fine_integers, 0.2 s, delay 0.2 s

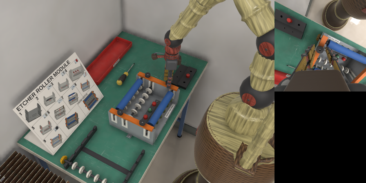R 431 -136 140, 0 0 -100, -46 89 0, 42. Base. Camera 95 818 1232, 31 -57 -76, -88 -48 0
43127,-13577,14041,7455,-30468,-9,4211,0,0,0

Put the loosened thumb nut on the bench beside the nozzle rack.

43178,-13583,13974,-7,-31415,63,4215,19,-5,1
